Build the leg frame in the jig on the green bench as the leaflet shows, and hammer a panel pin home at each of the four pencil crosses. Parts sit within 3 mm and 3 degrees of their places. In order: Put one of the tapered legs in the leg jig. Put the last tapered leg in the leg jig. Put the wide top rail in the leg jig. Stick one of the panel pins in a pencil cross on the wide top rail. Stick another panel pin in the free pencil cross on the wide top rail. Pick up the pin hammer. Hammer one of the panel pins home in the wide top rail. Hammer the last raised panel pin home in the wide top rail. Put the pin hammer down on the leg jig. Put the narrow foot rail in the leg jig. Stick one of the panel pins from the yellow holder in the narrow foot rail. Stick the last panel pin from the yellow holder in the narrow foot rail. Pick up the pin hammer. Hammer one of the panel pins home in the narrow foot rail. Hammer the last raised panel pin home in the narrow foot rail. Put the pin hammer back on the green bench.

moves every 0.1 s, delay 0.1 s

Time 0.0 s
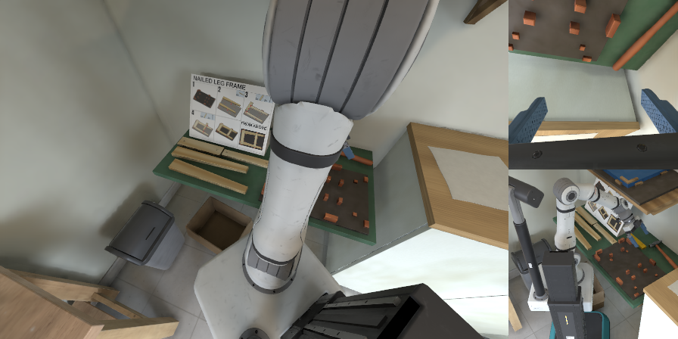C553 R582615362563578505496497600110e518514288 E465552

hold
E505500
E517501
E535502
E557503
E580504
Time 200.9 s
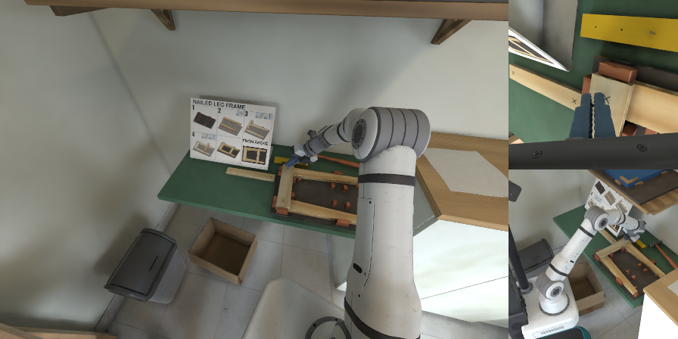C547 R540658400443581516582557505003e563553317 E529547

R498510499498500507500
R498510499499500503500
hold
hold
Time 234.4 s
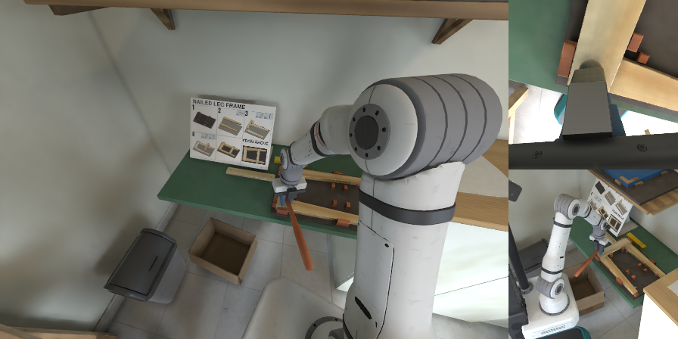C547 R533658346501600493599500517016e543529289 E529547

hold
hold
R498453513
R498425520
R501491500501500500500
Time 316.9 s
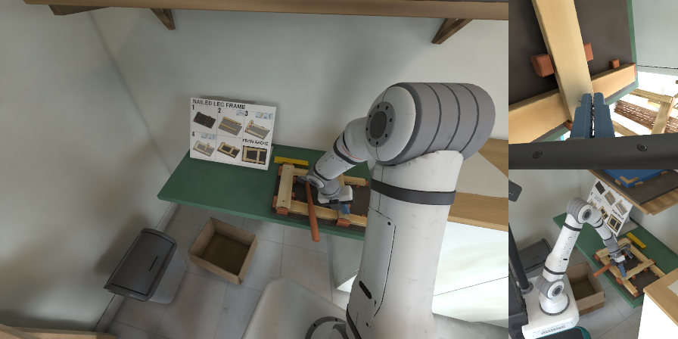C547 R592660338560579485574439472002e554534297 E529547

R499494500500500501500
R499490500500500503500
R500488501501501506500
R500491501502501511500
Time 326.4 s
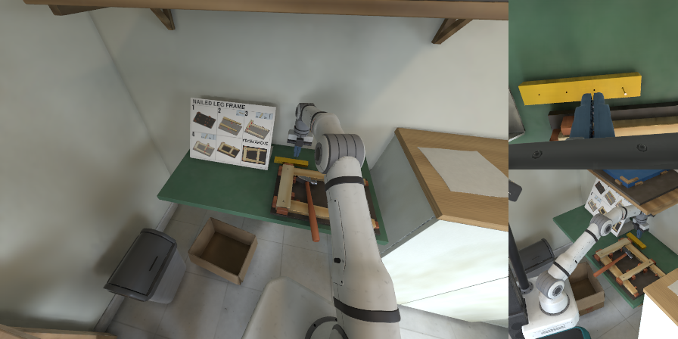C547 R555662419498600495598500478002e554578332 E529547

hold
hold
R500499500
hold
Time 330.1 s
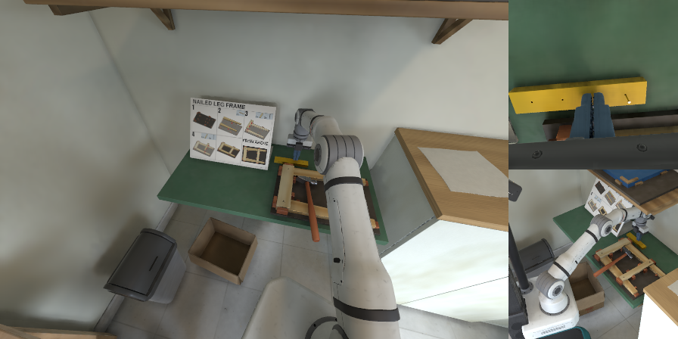C547 R555667419499600495598500478002e554579332 E529547

hold
hold
R500500500500500500514
R500499500500500500513
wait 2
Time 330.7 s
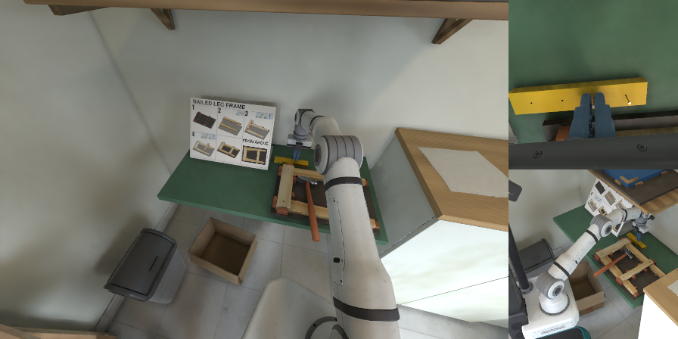C547 R555667419499600495598500478008e554579333 E529547

hold
hold
R500498499
R500493499
R500488500505500499500
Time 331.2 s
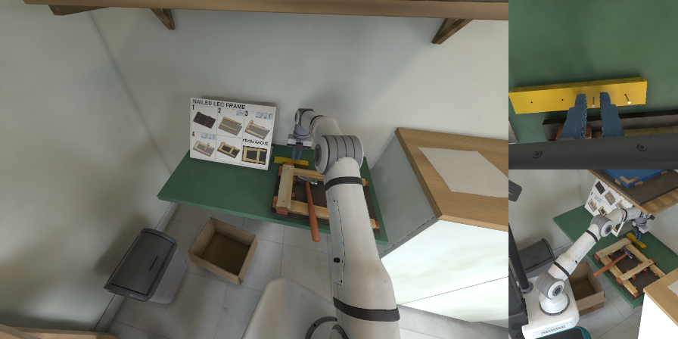C547 R555667418499600495598500478015e554579332 E529547

R500483501512500497500
R499484500514500497500
hold
hold
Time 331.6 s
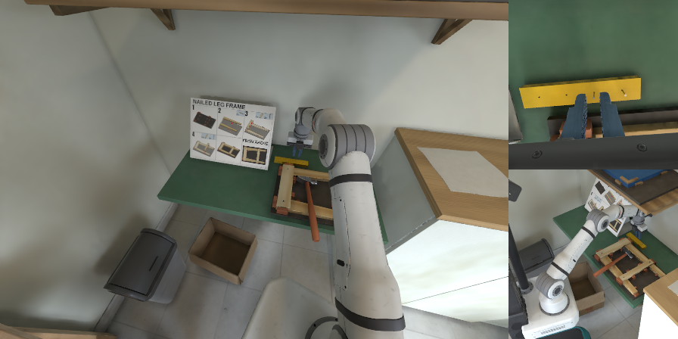C547 R555661419502600509598500478015e553567327 E529547

R500501501
hold
hold
R500503500
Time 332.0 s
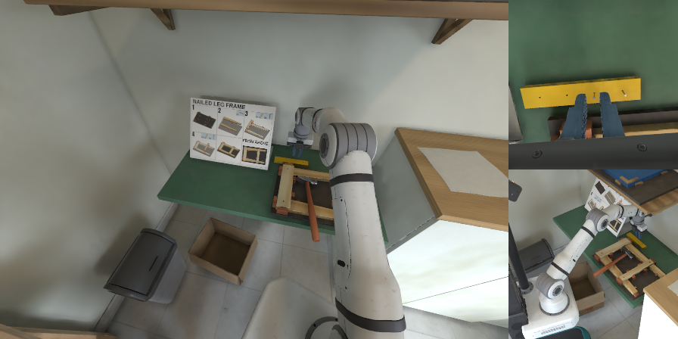C547 R555661419502600509598500478015e553567327 E529547

R501506500
R501510499
R500511500
R500510500
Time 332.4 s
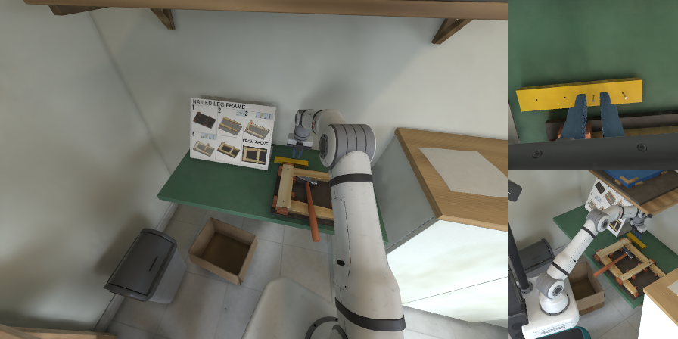C547 R555665419502600509598500478015e553568327 E529547

R500507500
R501504499
R501502499
hold
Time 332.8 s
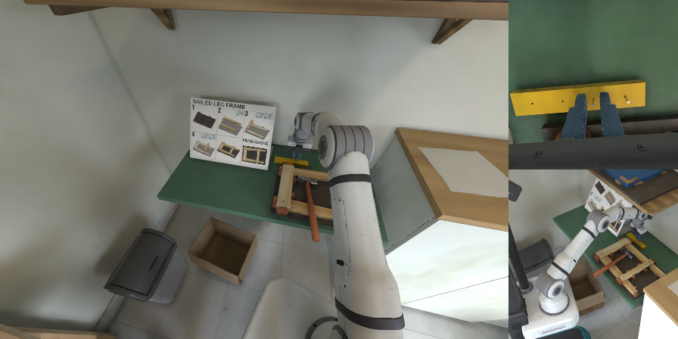C547 R556667419502600509598500478015e553569328 E529547

R500500500
hold
hold
R499500500
R498499500500500500485
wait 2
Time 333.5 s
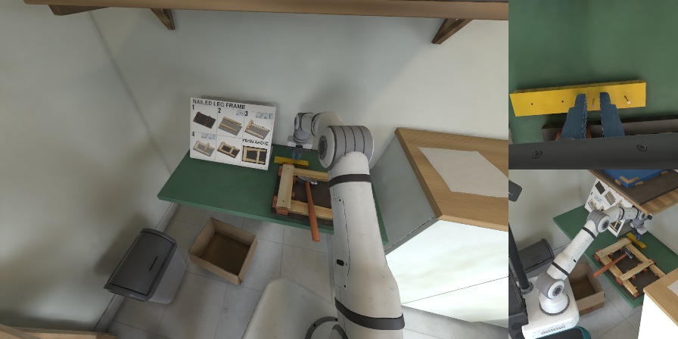C547 R555667419502600509598500478015e553569328 E529547

hold
hold
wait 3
R500499499
R500497499
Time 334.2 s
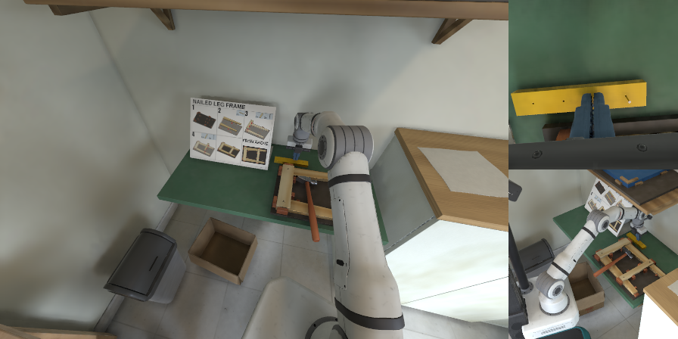C547 R555667419502600509598500478002e553569328 E529547

R500494500
R500492500
R500489500
R500484499
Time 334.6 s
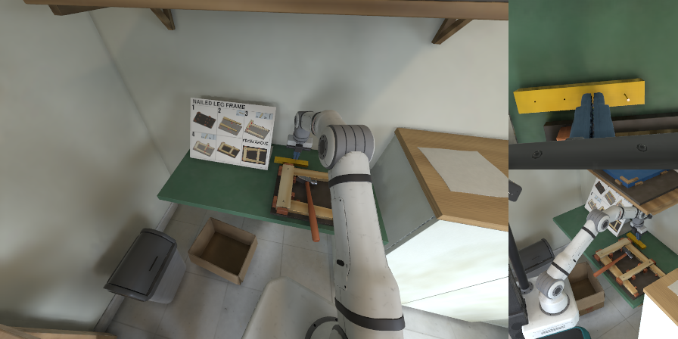C547 R555664419502600509598500478002e553568327 E529547

R500477498
R502472495
R508472482
R514476468
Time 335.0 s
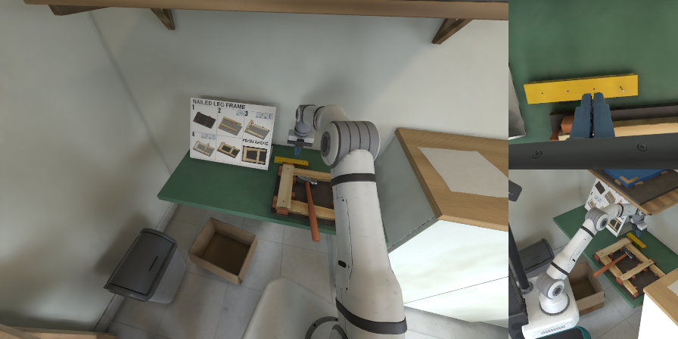C547 R556655417502600509598500478002e553561323 E529547

R519484457500501500500
R521493452499502500500
R521499451499503500500
R521500451499503500500
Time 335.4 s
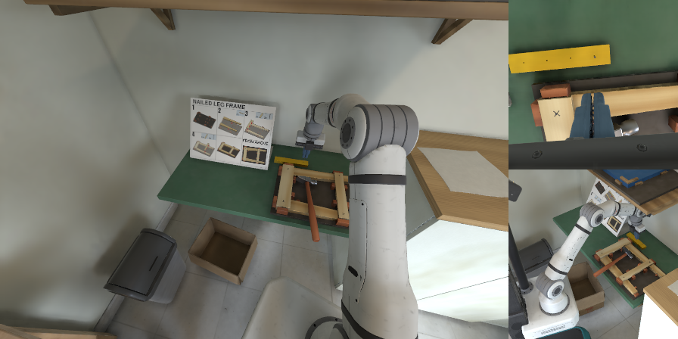C547 R562650403502600509597501477002e556548313 E529547

R521500452499503500500
R522500452499503500500
R522500451499503500500
R522500451499503500500
